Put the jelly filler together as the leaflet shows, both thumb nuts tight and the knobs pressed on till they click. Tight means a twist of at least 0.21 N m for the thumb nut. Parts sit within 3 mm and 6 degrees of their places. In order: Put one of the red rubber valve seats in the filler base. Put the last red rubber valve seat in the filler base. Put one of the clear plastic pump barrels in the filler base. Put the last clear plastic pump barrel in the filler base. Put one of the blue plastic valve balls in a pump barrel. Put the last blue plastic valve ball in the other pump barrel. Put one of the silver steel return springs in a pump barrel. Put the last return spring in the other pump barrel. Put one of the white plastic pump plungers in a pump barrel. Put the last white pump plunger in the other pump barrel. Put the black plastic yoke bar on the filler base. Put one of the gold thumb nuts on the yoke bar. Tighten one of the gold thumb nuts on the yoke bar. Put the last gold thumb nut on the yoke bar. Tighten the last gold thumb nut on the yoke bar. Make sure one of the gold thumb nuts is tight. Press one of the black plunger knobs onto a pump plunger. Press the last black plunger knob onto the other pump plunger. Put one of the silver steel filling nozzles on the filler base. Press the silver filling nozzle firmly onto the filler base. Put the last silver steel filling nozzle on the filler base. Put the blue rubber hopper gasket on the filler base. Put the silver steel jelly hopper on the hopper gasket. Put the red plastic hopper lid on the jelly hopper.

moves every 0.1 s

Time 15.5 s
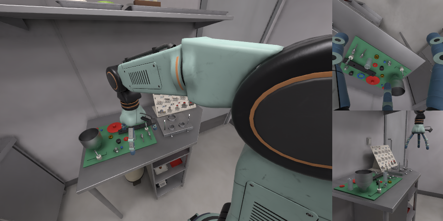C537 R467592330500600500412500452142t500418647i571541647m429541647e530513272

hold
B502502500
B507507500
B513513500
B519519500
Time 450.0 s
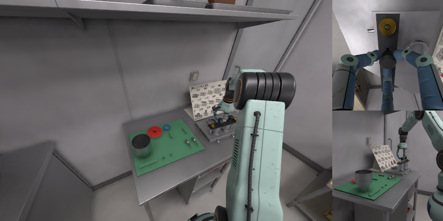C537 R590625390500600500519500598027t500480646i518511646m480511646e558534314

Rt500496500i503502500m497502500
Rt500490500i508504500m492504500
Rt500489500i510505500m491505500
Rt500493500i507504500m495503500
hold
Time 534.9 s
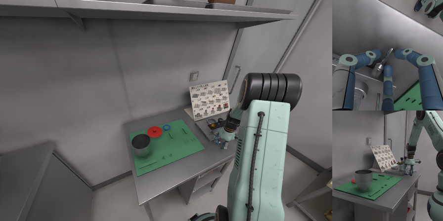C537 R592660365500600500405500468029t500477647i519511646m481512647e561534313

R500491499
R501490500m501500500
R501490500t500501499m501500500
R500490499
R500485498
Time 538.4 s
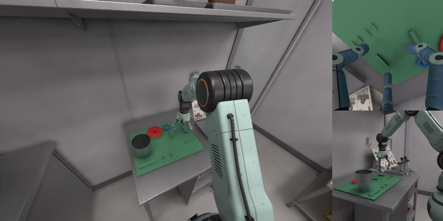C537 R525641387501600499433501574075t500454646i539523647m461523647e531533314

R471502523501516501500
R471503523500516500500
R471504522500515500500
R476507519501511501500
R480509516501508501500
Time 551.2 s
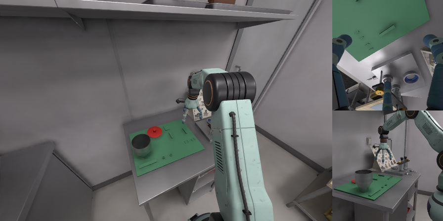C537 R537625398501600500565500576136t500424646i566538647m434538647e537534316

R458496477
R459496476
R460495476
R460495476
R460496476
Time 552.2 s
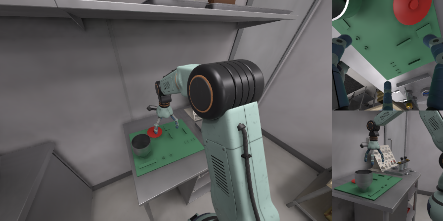C537 R494621373500600500565500576136t500424646i566538647m434538647e523524298

R465500477
R466500478
R466500477
R466500477
R466499477
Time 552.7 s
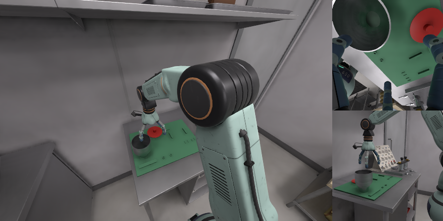C537 R475621360500600500565500576136t500424646i566538647m434538647e518523294

R468500478
R477503485
R486506491
R490508494
R491508495
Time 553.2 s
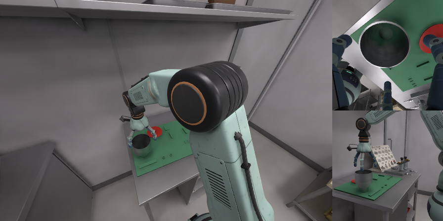C537 R463623353500600500565500576136t500424646i566538647m434538647e514524292

R494505497
hold
hold
hold
R500505500
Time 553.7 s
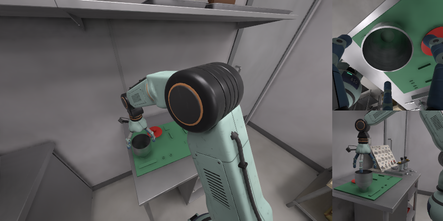C537 R462625352500600500565500576136t500424646i566538647m434538647e513524293

R500510500
R500512500
R500512500
R500512500
R500512500
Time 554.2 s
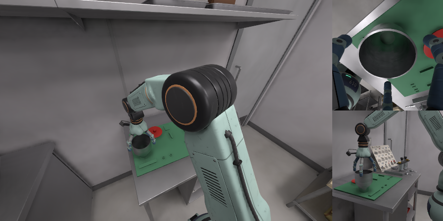C537 R462631352500600500565500576136t500424646i566538647m434538647e512526294

R499513500
R500512500
R500507500
hold
hold
Rt500506500i495497500m505497500
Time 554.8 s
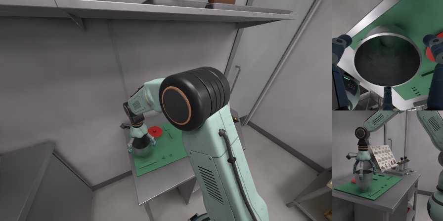C537 R462635352500600500565500576136t500424646i566538647m434538647e510527296

Rt500512500i490494500m510494500
Rt500511500i490494500m510494500
Rt500508500i490495500m510494500
Rt500505500i496498500m504498500
Rt500504500i496498500m504498500
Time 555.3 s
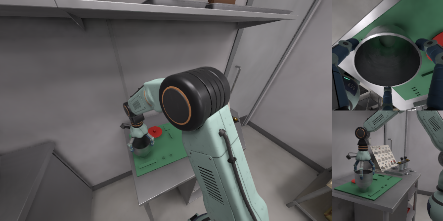C537 R462635352500600500565500576109t500437647i554531647m446531647e510527296

Rt500498500i499499500m501499500
Rt500506502i482490500m518490500
Rt500521500i466480495m534480495
Rt500532498i456475489m544475489
Rt500529498i460478491m540478491
Rt500524499i464480493m536480493
Rt500520500i468482495m531483495
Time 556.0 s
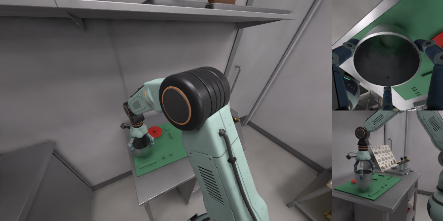C537 R462635352500600500565500576105t500437647i552529647m448529647e510527296

Rt500517501i472484497m527485497
Rt500514501i476486498m524487498
Rt500512501i479488499m521488499
Rt500511501i480489499m519489499
Rt500511501i481490499m518490499
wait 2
R500497500
R500495500
R500493500t500512501i481489499m520490499
R500492500
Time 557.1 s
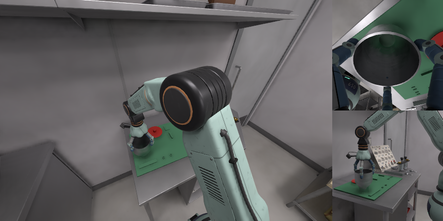C537 R462634352500600500565500576105t500437647i552529647m448529647e511527295

R500491500
R500492499
R500494499
hold
hold
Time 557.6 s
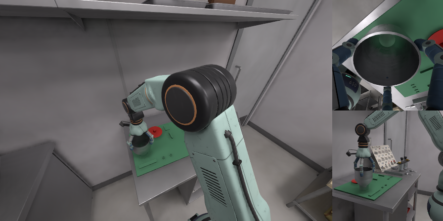C537 R462631352500600500565500576105t500437647i552529647m448529647e512526294

hold
R503492503
R506484506
R508481507500500501500
R511483508t500513501i480489499m519489499
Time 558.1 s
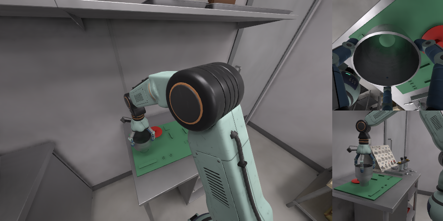C537 R464625354499600500565501576105t500437647i552529647m448529647e514524293

R520487514
R530492521
R535495525
R537496526
R537497525
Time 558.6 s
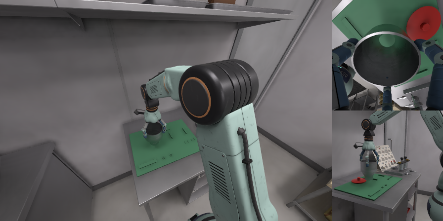C537 R482621366499600500565501576105t500437647i552529647m448529647e519524295

R537497525
R537497526
R537498526
R537498525
R538497525
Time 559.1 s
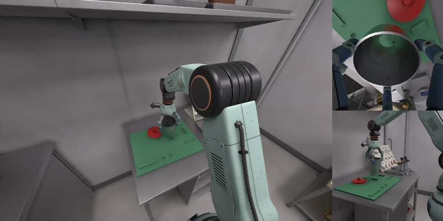C537 R502620380498600500565501576105t500437647i552529647m448529647e525526301

R537498524
R537498524
R537499523i481487499m520488499
R537499520
R537499519
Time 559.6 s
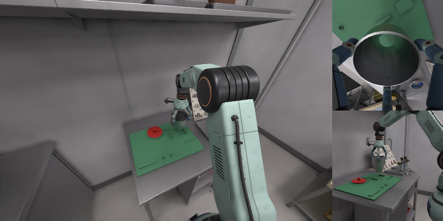C537 R523620392499600500565501576105t500436647i552528647m449528647e531529309

R538499519
R538500518
R537499519
R538499519
R538499518
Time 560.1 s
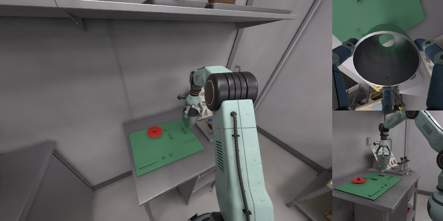C537 R544620402499600500565501576105t500436647i552528647m449528647e539535317

R538499519
R537498519
R538499518
R538500516
R534500512
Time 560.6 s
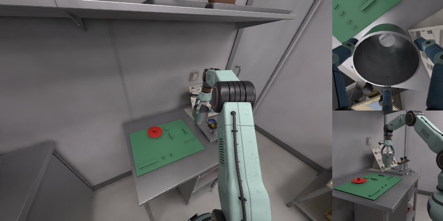C537 R564620411499600500565501576105t500436647i552528647m449528647e549545326

R530500509
R529500508
R529500507
R531500507
R531500507
